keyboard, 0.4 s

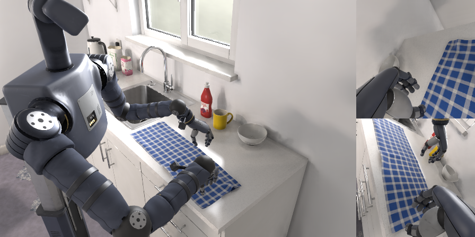R 76 786 773, 3 100 -1, 18 0 98, 34, tips 15 22 125, 21 71 125, 4 71 125, -12 72 121, -28 74 109. L 87 777 1041, 0 100 7, -100 0 2, 34, tips 15 -22 124, 21 -71 125, 4 -71 125, -12 -72 121, -28 -74 109. Camera 1789, -1 52 85, 100 3 0

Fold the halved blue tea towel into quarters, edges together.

R> f10 x1 L> d26 f3 s34 e2
